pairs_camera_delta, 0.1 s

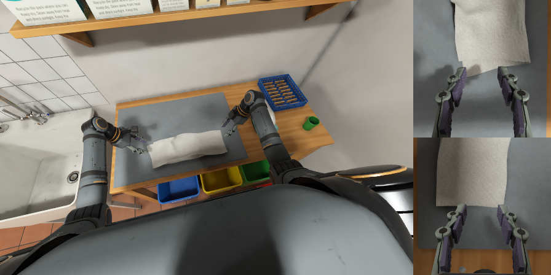R 101 -43 791, -42 51 75, -22 -86 46, 50. L -317 42 746, 41 35 84, 22 86 -46, 50. Camera 760, 0 -48 -88

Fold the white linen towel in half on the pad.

R: position x=-12 y=+4 z=+6 grip=-26 | L: position x=+10 y=+0 z=+7 grip=-26
